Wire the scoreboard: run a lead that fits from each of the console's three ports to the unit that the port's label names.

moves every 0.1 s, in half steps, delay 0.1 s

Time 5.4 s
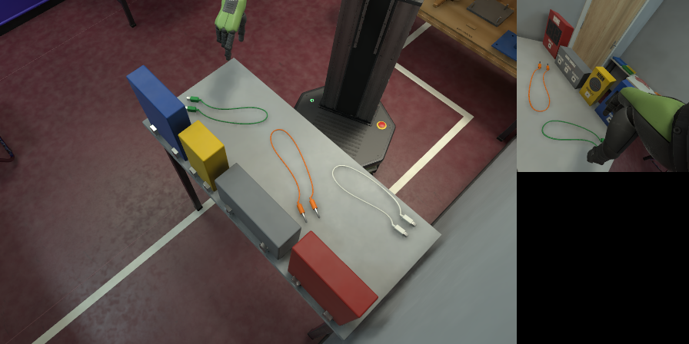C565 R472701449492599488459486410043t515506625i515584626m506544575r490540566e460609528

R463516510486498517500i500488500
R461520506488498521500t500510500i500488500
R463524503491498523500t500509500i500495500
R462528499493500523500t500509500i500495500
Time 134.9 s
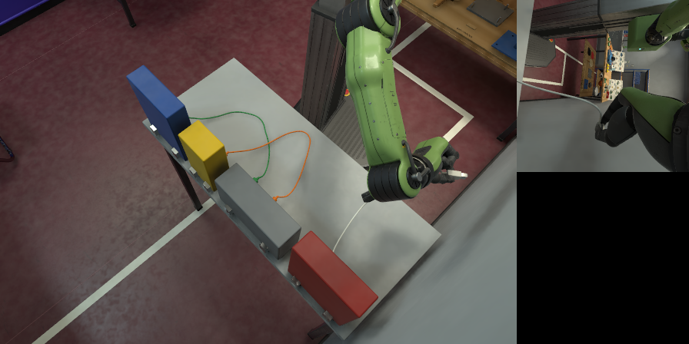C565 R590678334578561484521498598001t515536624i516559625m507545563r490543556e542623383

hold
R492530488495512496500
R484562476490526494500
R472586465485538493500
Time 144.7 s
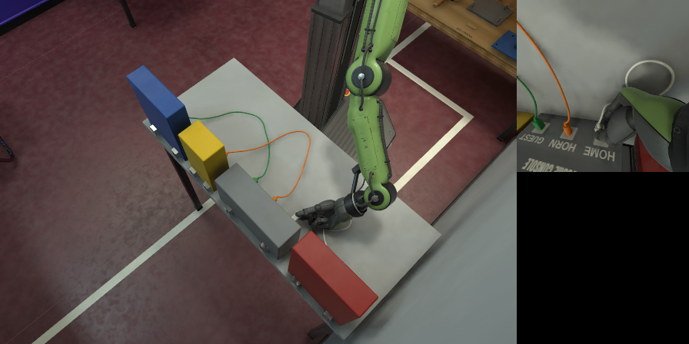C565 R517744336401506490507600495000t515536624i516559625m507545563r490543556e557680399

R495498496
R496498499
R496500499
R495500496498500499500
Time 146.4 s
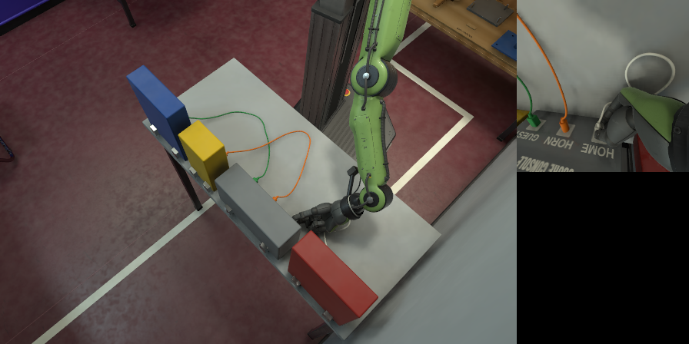C565 R515745333401509488509599495000t516536624i516559625m507545563r490543556e559678397

R481500489
R479500488500498497500
hold
hold
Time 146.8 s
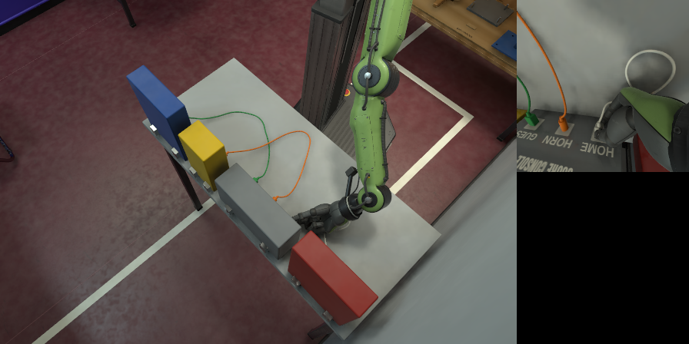C565 R514745332401510487511599495000t517536624i516559625m507545563r490543556e560677396

hold
R488500498499500502500
R494500500t502524491i504476490
R494502500t501508497i501491497
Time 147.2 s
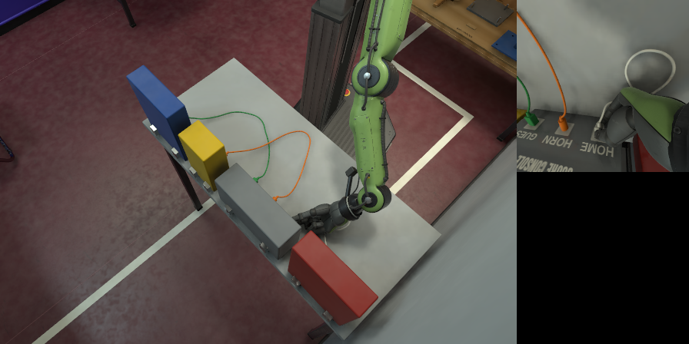C565 R514745333401509487510599495000t516537624i516559625m507545563r490543556e560677396

Rt500499500i500501500
R493500502t500498500i500502500
R494500500t501497500i500503500
Rt501497500i500503500
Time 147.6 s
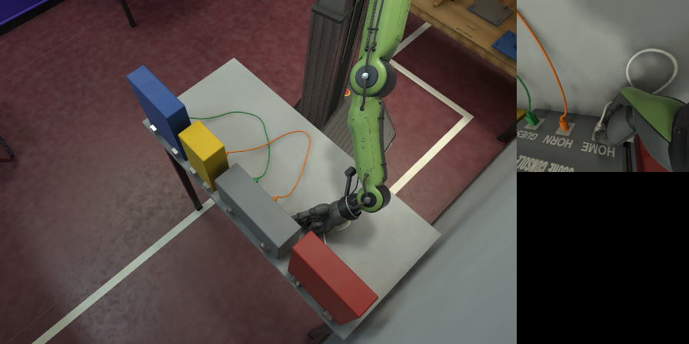C565 R513744333401509487510599495004t516534624i516561626m507545563r490543556e559677397

R503500500t500492500i500508500m500499505r500498504
Rt499493500i499506500m500499504r500497506
R503500500i499505500m500499507r500498508
Rt499498500m500500504
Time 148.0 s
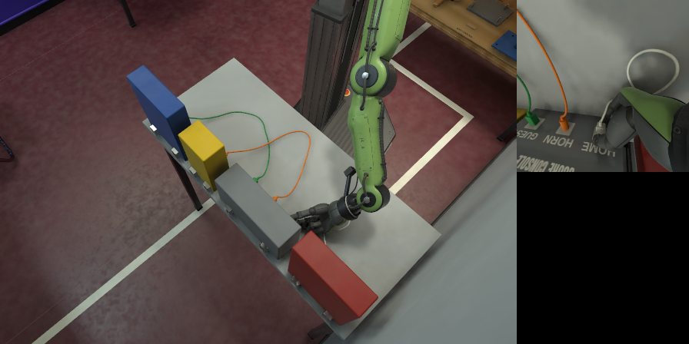C565 R513744333401509487510599494014t516526624i515567626m507544567r490540561e559677397

Ri499502499m499501504r500500504
Rm499500502
R504500501m500500502
R519500503502500501500i500501500m500500502
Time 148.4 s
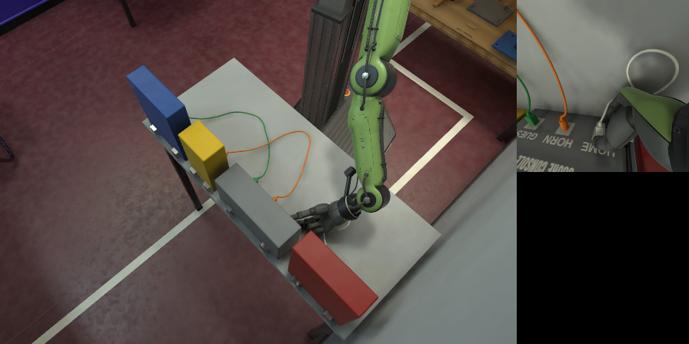C565 R513745333401509487510599495016t515525624i515569625m506544571r490540566e559677397

R533498504m500500502
R542494506m500500502
R546492508499500502500i500501501
R546488508
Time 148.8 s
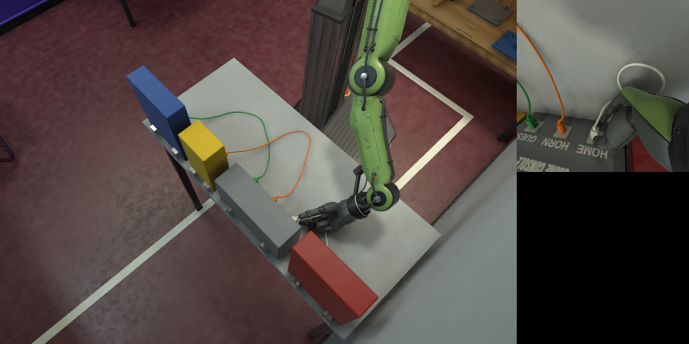C565 R520744333401509487510599495016t515525625i515569625m506544574r490540566e559678398

R545484509499500502500i500499500
R541472514495498506500i500498500
R537460521491494508500
R535448527487492510500
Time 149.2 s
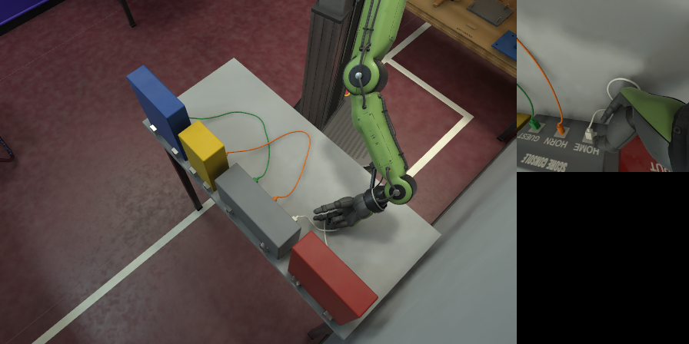C565 R530739336401507485508599492016t515525625i515569626m506544574r490540566e556681402

R537442531485492508500
R541436535485490508500
R546430539485488506500
R550424543486484504500
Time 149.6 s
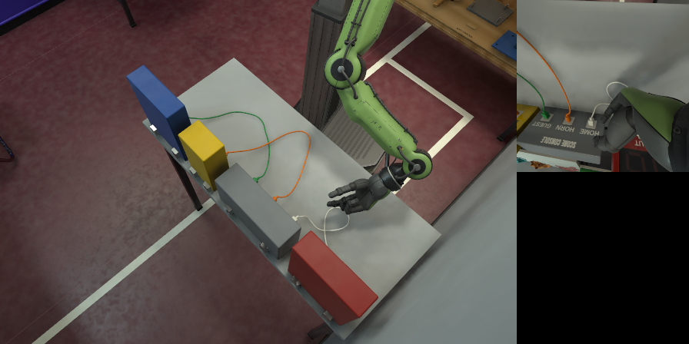C565 R539727342403500477504598482016t515525625i515569626m506544574r490540566e545681407

R549422544487482502500
R537436537490484502500
R525454526493488502500
R512474513496494502500
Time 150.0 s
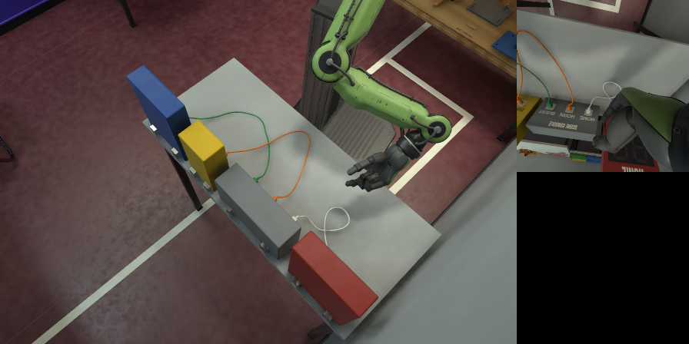C565 R548713350406497465506597475016t515525625i515569626m506544574r490540566e536677409

hold
R500496500
hold
hold
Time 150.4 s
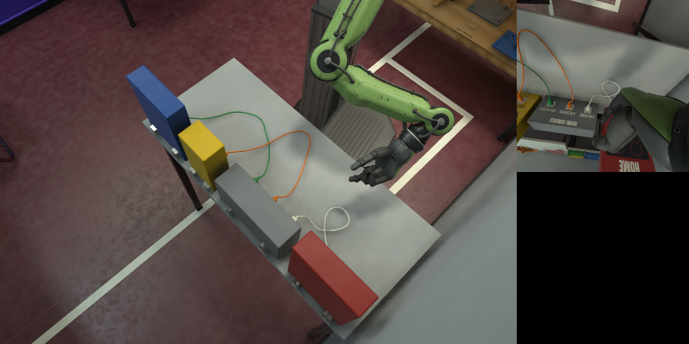C565 R549710351407496463506596474016t515525625i515569626m506544574r490540566e534675409

hold
hold
hold
hold
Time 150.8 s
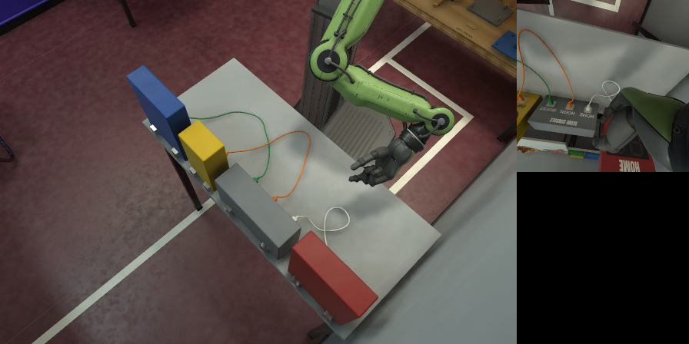C565 R549710351407496463506596474016t515525625i515569626m506544574r490540566e534675409

hold
hold
hold
hold
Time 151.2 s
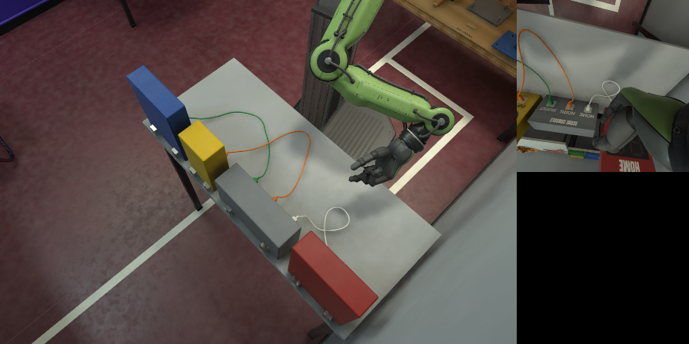C565 R549710351407496463506596474016t515525625i515569626m506544574r490540566e534675409

done
